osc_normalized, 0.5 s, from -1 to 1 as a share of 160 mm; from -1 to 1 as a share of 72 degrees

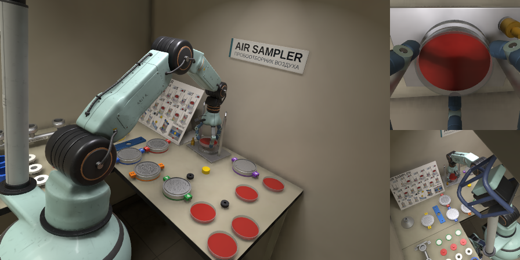R 585 -9 65, 0 0 -100, 72 69 0, 84, tips 0 -50 147, 43 24 146, -43 25 146. Base. Camera -297 -462 586, 77 47 -43, 56 -82 10

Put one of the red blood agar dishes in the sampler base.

[0.046, -0.017, -0.015, 0.000, 0.000, 0.000, 0.03, 0.000, 0.000, 0.000, 0.000, 0.000, 0.000, 0.000, 0.000, 0.000, 0.000, 0.000, 0.000]
